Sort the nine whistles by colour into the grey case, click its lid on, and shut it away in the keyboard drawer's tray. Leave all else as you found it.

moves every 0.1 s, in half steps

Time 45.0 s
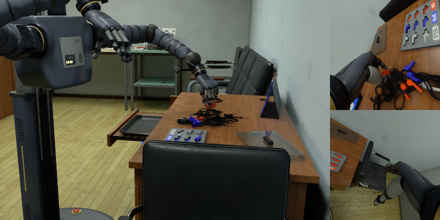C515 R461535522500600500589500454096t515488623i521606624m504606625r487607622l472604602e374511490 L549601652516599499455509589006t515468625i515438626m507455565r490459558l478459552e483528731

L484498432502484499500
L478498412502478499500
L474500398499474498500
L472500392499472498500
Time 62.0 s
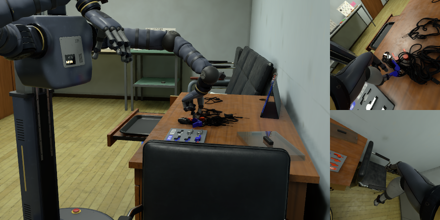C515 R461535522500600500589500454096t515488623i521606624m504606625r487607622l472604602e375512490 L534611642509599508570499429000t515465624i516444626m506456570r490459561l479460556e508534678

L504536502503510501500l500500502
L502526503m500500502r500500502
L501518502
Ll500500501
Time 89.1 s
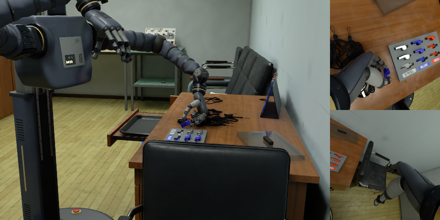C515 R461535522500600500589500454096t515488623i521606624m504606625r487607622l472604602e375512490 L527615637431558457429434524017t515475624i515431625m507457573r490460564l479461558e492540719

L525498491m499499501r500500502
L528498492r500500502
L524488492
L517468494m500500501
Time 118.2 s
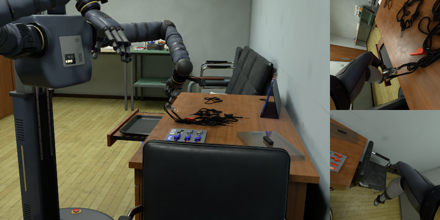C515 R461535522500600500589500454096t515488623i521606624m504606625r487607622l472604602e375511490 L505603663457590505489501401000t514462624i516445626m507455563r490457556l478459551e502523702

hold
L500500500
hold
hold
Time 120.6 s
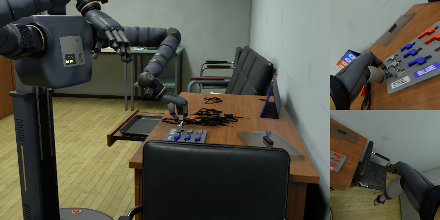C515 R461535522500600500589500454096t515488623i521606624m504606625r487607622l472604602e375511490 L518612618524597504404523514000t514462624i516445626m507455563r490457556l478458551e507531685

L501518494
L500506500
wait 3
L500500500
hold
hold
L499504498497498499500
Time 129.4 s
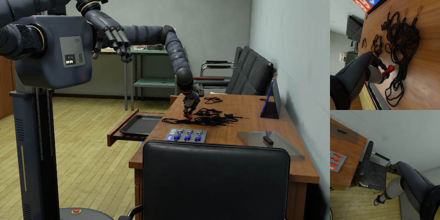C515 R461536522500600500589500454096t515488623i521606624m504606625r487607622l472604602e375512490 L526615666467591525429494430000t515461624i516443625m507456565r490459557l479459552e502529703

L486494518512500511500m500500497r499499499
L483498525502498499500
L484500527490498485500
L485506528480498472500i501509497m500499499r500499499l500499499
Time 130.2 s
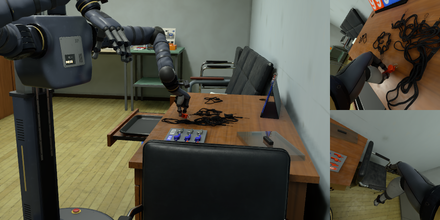C515 R461535522500600500589500454096t515488623i521606624m504606625r487607622l472604602e375512490 L521618677496600503431500428000t515461624i516444625m507455562r490458556l478458550e489531724

L494514509490500488500
L498514504
L501508502499500498500
L500502500
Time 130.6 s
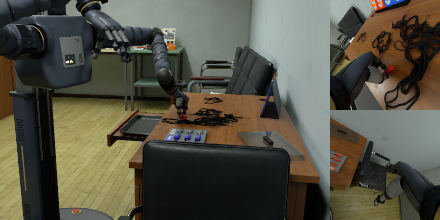C515 R461535522500600500589500454096t515488623i521606624m504606625r487607622l472604602e375512490 L520620677500600500431500428000t515461624i516444625m507455562r490458556l478458550e487532726

hold
hold
hold
Lt501496499i501504499
Lt501500500i500501500
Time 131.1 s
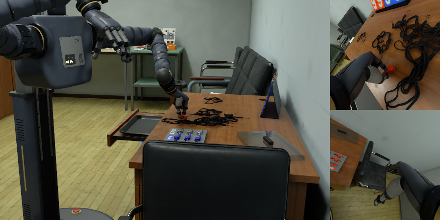C515 R461535522500600500589500454096t515488623i521606624m504606625r487607622l472604602e375512490 L520620677500600500431500428000t515462624i516444625m507455562r490458556l478458550e487532726

Lt500502500i500499500
Lt500503500i500497500
Lt500503500i500496500
Lt500507500i499492500m500500502r500501502l500501501
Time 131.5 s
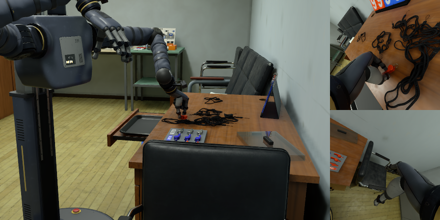C515 R461535522500600500589500454096t515488623i521606624m504606625r487607622l472604602e375512490 L520620677500600500431500428002t515465624i516441626m507455562r490458556l478458550e487532726

Lt500511500i499489500m500503504r500503503l501502505
Lt500510500m500502508r500501506l500501504
Lm500501504r500501504l500500504
Lm500500506r500500503l501501504
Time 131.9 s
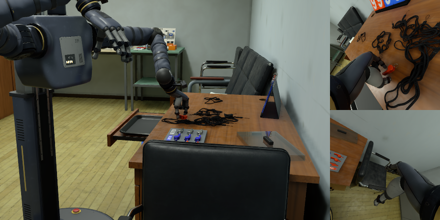C515 R461535522500600500589500454096t515488623i521606624m504606625r487607622l472604602e375512490 L520620677500600500431500428017t515476624i515430626m507457569r490460561l478459555e487532726

Lm500500505r500500502
Lr500500502l501501503
L503498501505502504500r500500502
L510498501513508513500r500500502
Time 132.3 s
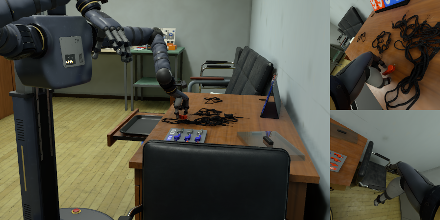C515 R461535522500600500589500454096t515488623i521606624m504606625r487607622l472604602e375512490 L520620677499600501430500428018t515477624i515430626m507457574r490460564l479461559e487532726

L515498498521510522500r500500502
L515500493529508527500
L516502488537504533500
L518506484547502544500
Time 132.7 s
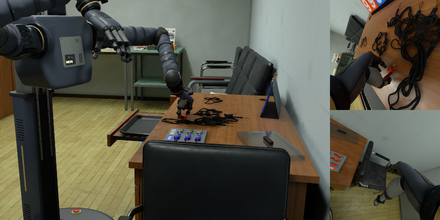C515 R461535522500600500589500454096t515488623i521606624m504606625r487607622l472604602e375512490 L523620677480596522426500432018t515477624i515430626m507457574r490460566l479461559e495531715

L519508478552500550500
L518510479554500549500
L513508483544500541500
L509506487532500529500
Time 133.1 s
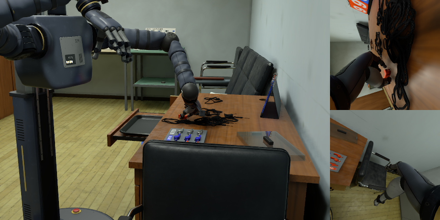C515 R461536522500600500589500454096t515488623i521606624m504606625r487607622l472604602e375512490 L525620674451569553426500432018t515477624i515430626m507457574r490460566l479461559e506537690

L504504495520500516500
hold
L501500502
hold
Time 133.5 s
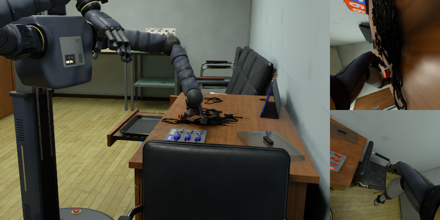C515 R461535522500600500589500454096t515488623i521606624m504606625r487607622l472604602e375512490 L526621673446560559426500432018t515477624i515430626m507457574r490460566l479461559e507540684

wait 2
Lt500495500i500506500
L502500499
Lt500495500i500506500
L499498498t500496500i500506500
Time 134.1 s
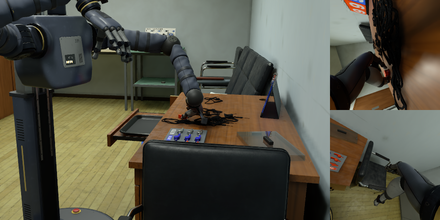C515 R461535522500600500589500454096t515488623i521606624m504606625r487607622l472604602e375512490 L526621673446561559426500432011t515472624i515435626m507457574r490460566l479461559e507539684

L497488499495504496500t500496500i500506500
L497476502486506490500t500496500i501506500e496468535
L494472506474510481500t500498499i500504499e491456560
Re498496501 L491474508465512475500t500493498i501507497m500500498r500499498l500500499
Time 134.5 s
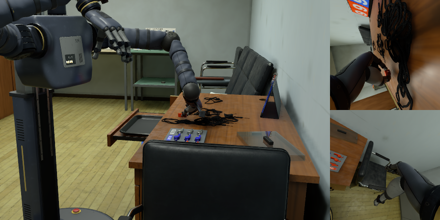C515 R461536522500600500589500454096t515488623i521606624m504606625r487607622l472604602e375512490 L526617673454570554423499436007t515470625i515439626m507457574r490460566l479461559e506534691

L490472511456516468500t501491497i502509496m500500497r500500497l500500497
L490472511448520462500i501508497m500500497r500500497l501500497
L489478512442520463500t501490498i501509498m500500497r500500497
Re500500500 L489480512438520466500m500500497r500500497l501499498e399514644
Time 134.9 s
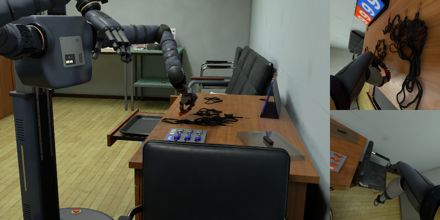C515 R461535522500600500589500454096t515488623i521606624m504606625r487607622l472604602e374511490 L525613675481594528415498447006t515470624i516440625m507457570r490460562l479461556e495528716

L490484511438522466500m500500497r500500497l500500498
L491488515439522467500
L492494514435522472500m500500497r500499497l500500498
L493500516433522476500
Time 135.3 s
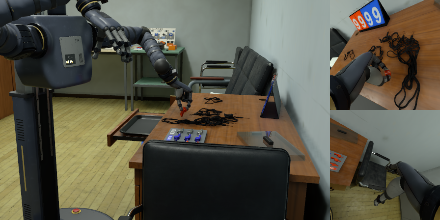C515 R461535522500600500589500454096t515488623i521606624m504606625r487607622l472604602e374511490 L524610675505598483407498463006t515469625i515440626m507456567r490460559l479461554e467531742

L495504518433522476500m500500497r500499498l500499498
L497506518431522477500e382522538
L496512517433522483500m500499498r499499498l500499499
L495516515436522488500
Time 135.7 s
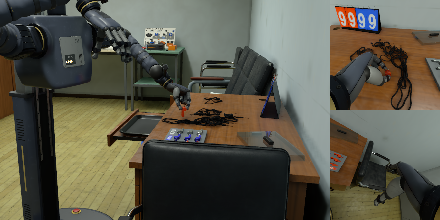C515 R461535522500600500589500454096t515488623i521606624m504606625r487607622l472604602e374511490 L523610676513577437402499479006t515469625i515440626m507456564r490459557l478459552e443536751

L493516511455516495500
L498510508473508498500m500499499r500498499l500499499
L497506502483506499500e502506499
L494504499486508500500e525482498
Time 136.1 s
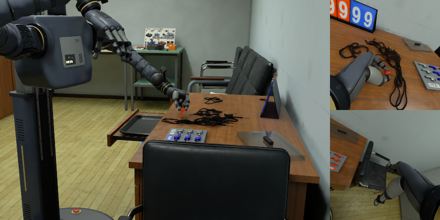C515 R461535522500600500589500454096t515488623i521606624m504606625r487607622l472604602e374511490 L522611677508558419401497488007t515469625i515440626m507455563r490457556l478458551e438543751

L502504503483504496500e541468498
L508504509485500495500e546468495
L506504506488500496500e542476492
L502504503485504498500e547480489
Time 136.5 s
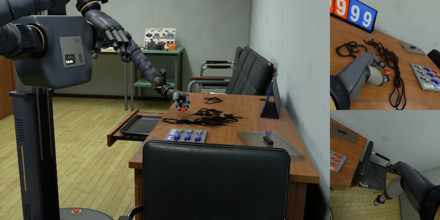C515 R461535522500600500589500454096t515488623i521606624m504606625r487607622l472604602e374511490 L522612677507550414400499491007t515469625i515440626m507455563r490457556l478458551e446537750

L499506503479506497500e559478484
L498506501482504497500
hold
L500500500497500499500
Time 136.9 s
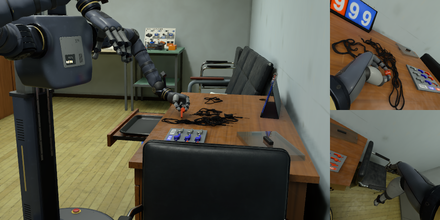C515 R461535522500600500589500454096t515488623i521606624m504606625r487607622l472604602e374511490 L522613678506539408400500494007t515469625i515440626m507455563r490457556l478458551e455534748

L498498501
hold
hold
hold
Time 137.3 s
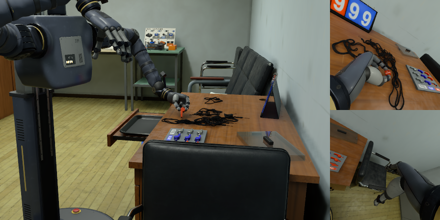C515 R461535522500600500589500454096t515488623i521606624m504606625r487607622l472604602e374511490 L522612678506539408400500494007t515469625i515440626m507455563r490457556l478458551e455534748

L500506500
L500510500
L500512500
L499512498
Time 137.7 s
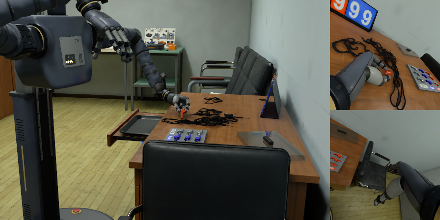C515 R461535522500600500589500454096t515488623i521606624m504606625r487607622l472604602e374511490 L522614678506539408400500494007t515469625i515440626m507455563r490457556l478458551e458533746

hold
L500502500
hold
hold
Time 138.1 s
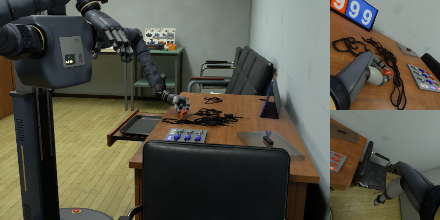C515 R461535522500600500589500454096t515488623i521606624m504606625r487607622l472604602e374511490 L522615678506539408400500494007t515469625i515440626m507455563r490457556l478458551e460533746

Lt501493498i501507498
Lt500498499i500502499
Lt500501500i500499500
Lt500502500i500498500
Lt500503500i500497500
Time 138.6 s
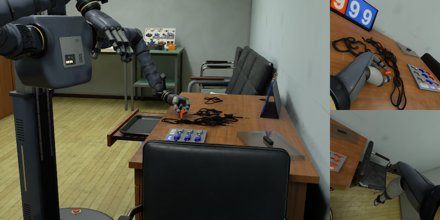C515 R461535522500600500589500454096t515488623i521606624m504606625r487607622l472604602e374511490 L522615678506539408400500494010t515471625i515438626m507455563r490457556l478458551e460533746

Lt500504500i499496500
Lt500507500i500491500m500502503r500502504l501502502
Lt500504500m500501504l500501503
Li500496500m499501507r500502507l501502506
